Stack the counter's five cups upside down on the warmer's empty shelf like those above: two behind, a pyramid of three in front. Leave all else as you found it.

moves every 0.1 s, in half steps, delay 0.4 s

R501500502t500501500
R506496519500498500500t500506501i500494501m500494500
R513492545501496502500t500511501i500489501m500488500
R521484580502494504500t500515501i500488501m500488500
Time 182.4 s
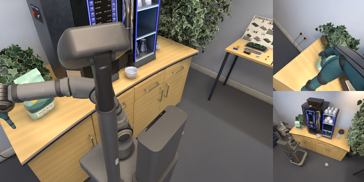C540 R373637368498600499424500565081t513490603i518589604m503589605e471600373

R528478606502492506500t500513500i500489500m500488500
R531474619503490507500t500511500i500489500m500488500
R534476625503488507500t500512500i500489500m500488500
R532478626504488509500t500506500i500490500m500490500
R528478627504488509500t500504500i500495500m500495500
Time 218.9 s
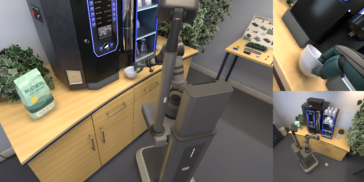C540 R506681534468594510413466536000t512533604i519543605m504546605e560600459

R580484457471554458500
R572484465467562458500
R565484474462566462500
R560480483457570466500
R556476489456572473500
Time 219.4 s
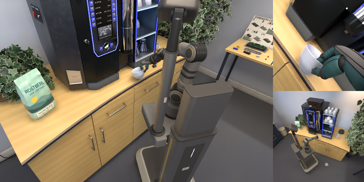C540 R521675523494600499419496559000t512533604i519543605m503546605e579599443

R551474493454572478500
R548472499454572485500
R543468503452572490500
R540464507453572496500t505520491m501492496
R538462512452572501500
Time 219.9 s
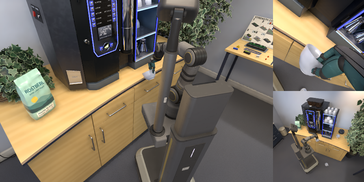C540 R538671517510592463468539587000t512533604i519543605m503546605e573599441

R535462516455574506500
R533460521457574512500
R531460522460574517500
R528460525461572521500
R524462525463572525500t505519492i497485493
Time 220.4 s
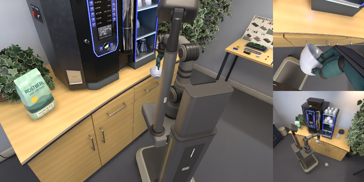C540 R547663518482572433516569571000t512533604i520543605m504546605e568598453

R520460526467572529500
R518458527471572534500
R516454528476572536500
R513454529480572539500
R506454530484572544500
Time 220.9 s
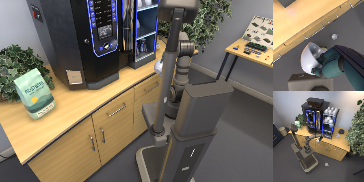C540 R551653523433545440533589530000t513533604i516544606m504545605e567600463

R502454534489570546500
R499454538494570548500m500496498
R496454541499570548500
R493454544504568550500
R489454546509566553500
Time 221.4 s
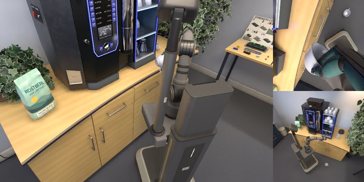C540 R552643530402511485511599502000t513533604i515544605m504543604e570600461

R484452550516564554500t503520492
R477450553524560555500
R469450561531552558500
R464452568536538563500
R459458576542522567500t502521491
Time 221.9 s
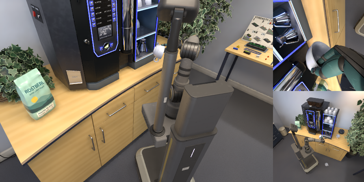C540 R550631542411470535472595510000t514532604i515544605m504543604e572598450

R456468580548510567500
R452482577550506566500
R454492565547504560500
R461500547538502549500
R473502529528502534500
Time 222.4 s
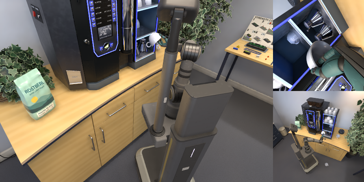C540 R543620556446428542440569541000t513532605i515544605m504543604e569599458

R486502513515500520500
hold
R498498501
Rt501521491m500497499
hold
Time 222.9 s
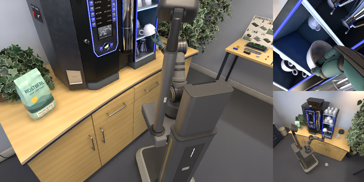C540 R535617567480404518422527556000t513532605i515544605m504543604e562607480

R495500504500500500500
R482510519497500497500
R468518531494500492500
R456524540491502489500
R453526542491502489500i501484492
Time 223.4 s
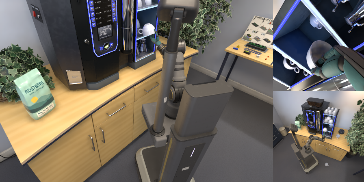C540 R535617567481403517421525557000t513532605i515544605m503544604e561607480

R453528537491500489500
R461528530490500487500
R476528519490500487500t501521490i499486493
R491528510488500488500
R500528504490500487500
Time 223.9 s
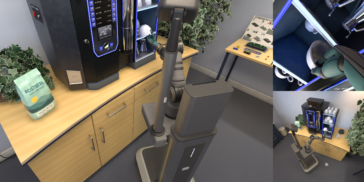C540 R526622575475406522424533556000t513532605i516543605m503544604e559611485

R502526504491500489500t501520491i497487494m500494497
hold
hold
R503502501t502519492i494489495m501493496
hold
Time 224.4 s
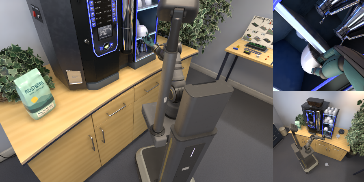C540 R522629578465411529427545552000t512533604i520543605m503546605e558612486

Rt503519492i494488494
R500502500t502511496i498492497m500495498
Rt501502500i503497500m500499500
Rt501499500i505500500m500501500
Rt501499500i503501500m500502500
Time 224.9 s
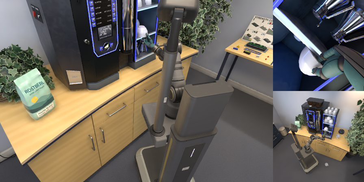C540 R522631579464412530428547552000t511534604i519544606m504546606e558612486

Rt501499500i501501499m500503500
Rt501499499i502504500m500503500
Rt501495499i502510499m500506499
Rt502494499i499508497m500506499
Ri498511499m500507500
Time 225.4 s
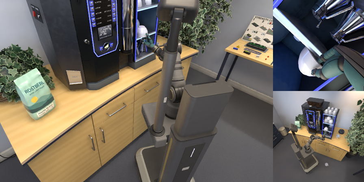C540 R521631578464412530428547551004t511530605i521545606m504547606e558612486

Rt501499501i498504500
R499508503i498501501m500506501
R501526502m500506501
R504542498m500506502e489514515
R511546489i499499500m500506502
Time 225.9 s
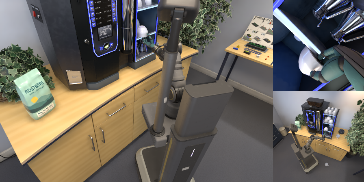C540 R522631578464412530428547552017t513524604i520555605m503551604e558611486

R523540477501502497500
R543522462505504491500m500499500
R556504463511506480500m500497500
R556488483520510461500m500496499
R551478507528516444500
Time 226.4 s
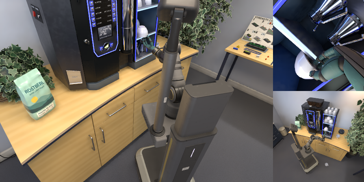C540 R524638576463412530429548552018t513525605i518554606m503558606e557613488

R548474521534520433500
R545470524537522428500
R540466522538522425500
R529462516538522427500
R514460507541520428500
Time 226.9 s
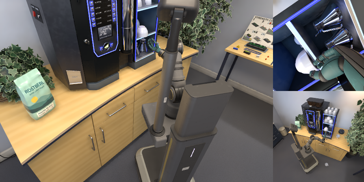C540 R534637573443421522447556564016t513525605i518553606m503554605e561609484

R498460501544520429500
R484458494544518429500
R476458491544518429500
R473458488544518429500
R473460488544518429500
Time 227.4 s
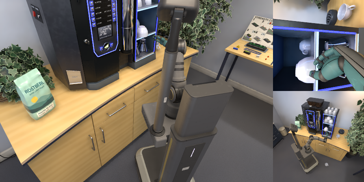C540 R541630577410459515492549587016t513525605i518553606m503554605e563605476

R476462489541516433500
R476466491538514440500
R480474493530512453500
R485482496519508468500
R493490499510504483500
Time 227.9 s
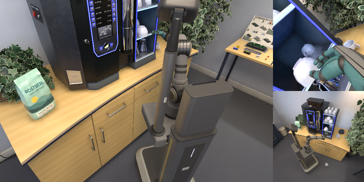C540 R536622575403506522523510597016t513525605i518553606m503554605e566600461

hold
hold
hold
R484500518t500496500i500504500m500504500
R468500538t500491500i500509500m500509500
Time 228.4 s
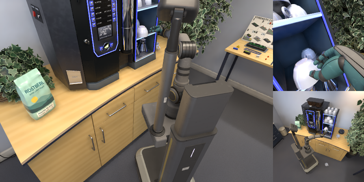C540 R532617574410529532529484594016t513525605i518553606m503554605e568599456

R455502552m500508500
R452500555
R448498551
R443496546e460518543
R440496543
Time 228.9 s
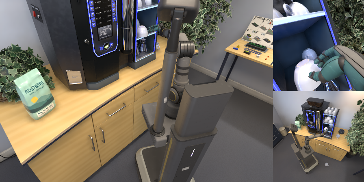C540 R528617579410529532528484595030t513518605i518560606m503561605e564600461

R438496544
R439498546t500501500
R440500547
R441502545
R442500542t499502499
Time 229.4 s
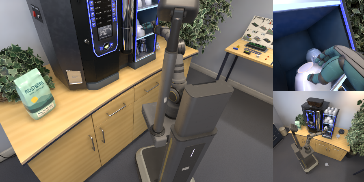C540 R515616589410529532528485595035t513515605i518562606m503563605e556604471

R449502539
R453502537t499502499
R462502538
R464500539t499502500
R466500538
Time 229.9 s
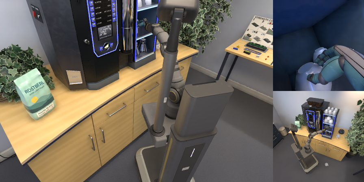C540 R501617599410529532528485595034t513516604i518562606m503563605e548611481

R466500536
R467498534
R470498532
R481498521t499500500
R494500507t499500500
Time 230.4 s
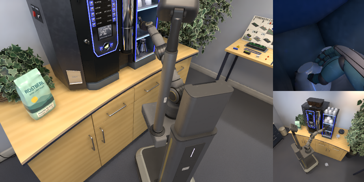C540 R492617607410529532528485595033t513517604i518562606m503563605e543621491

R513498490501500502500
R526498478
R534496468t500499500
R536498463
R538500462
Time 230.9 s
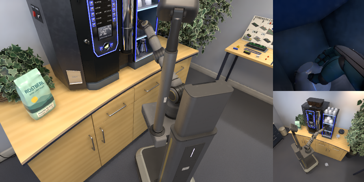C540 R489617610410529532529485595033t512517604i518562606m503563605e543628496

R542502460
R555500450
R567498439e534444433
R580496427
R588498421
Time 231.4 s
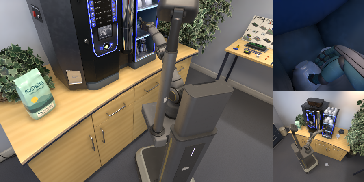C540 R497617603410528532529484594033t512516604i518562606m503562605e547615486

R594500419
R592500419
R591498422
R587494424
R578494432
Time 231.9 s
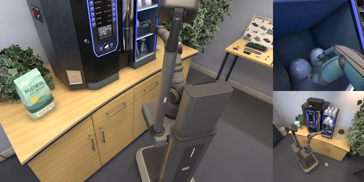C540 R515616587410528533529484594033t512516604i518562606m503562605e558603469

R562494445
R539496468
hold
R504500498
hold
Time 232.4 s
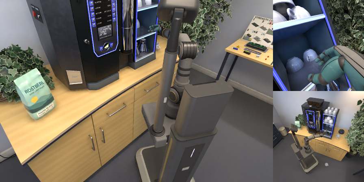C540 R533615570410528532529484594033t512516604i518562606m503562605e570598452

hold
R502502504499500498500
R508514509498502494500
R519538520494506485500
R534568533488512472500
R555600546482518462500
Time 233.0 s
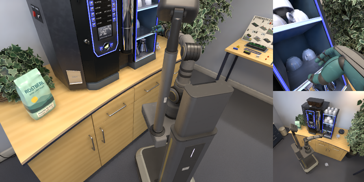C540 R535616568410529532529484595033t512516604i518562606m503562605e572598451

R580630555477522451500
R609658558472526440500e474512572
R640680553466528432500e482520584
R670698542462528427500e493530596
R698710526459526424500e506544606
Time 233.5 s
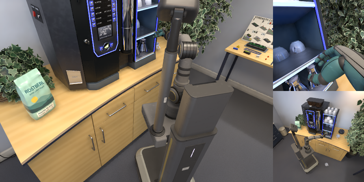C540 R547637578425556537536487592033t512516604i518562606m503562605e567599458

R717720503457522425500e522556612
R726724480456516427500e541570611
R717720459459510435500e558582606
R698714448465504443500e573594595
R668710439472496455500
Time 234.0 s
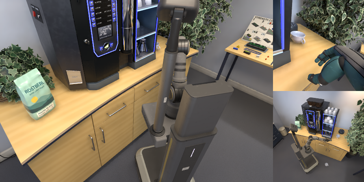C540 R585679585471592526546490588034t512516604i518562606m503562605e567607480

R638708432477490466500
R607706424484484478500e594620542
R576698418489482489500e595622523
R544688414496480500500e591620505
R516672415499482509500e586612487
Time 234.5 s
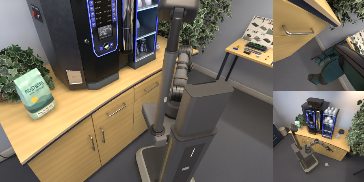C540 R628728573512599500544494590034t512516604i518562606m503562605e584628501

R491652419504482514500e574606479
R476628428508486518500e562592471
R467606438508488518500
R465582448508492518500
R468560461506494515500
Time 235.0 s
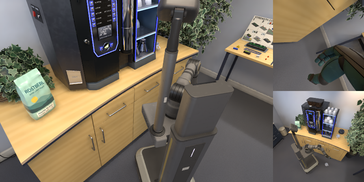C540 R638773553511599498529498596034t512516604i518562606m503562605e604655502

R477538473507496510500
R486520487
hold
R497502499
hold
